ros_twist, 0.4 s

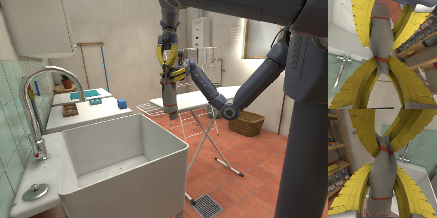R 592 -64 574, 25 96 -14, 97 -26 0, 41. L 585 -41 630, -4 49 -87, -100 -9 -1, 2. Camera 284 725 679, 37 -88 -30, -93 -37 -6

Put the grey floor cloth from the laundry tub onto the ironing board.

right_twist: {linear: {x: -0.001, y: -0.001, z: 0.000}, angular: {x: 0.00, y: 0.00, z: 0.00}}
right_gripper: {position: 0.026}
left_twist: {linear: {x: 0.000, y: 0.000, z: 0.000}, angular: {x: 0.00, y: 0.00, z: 0.00}}
left_gripper: {position: 0.000}
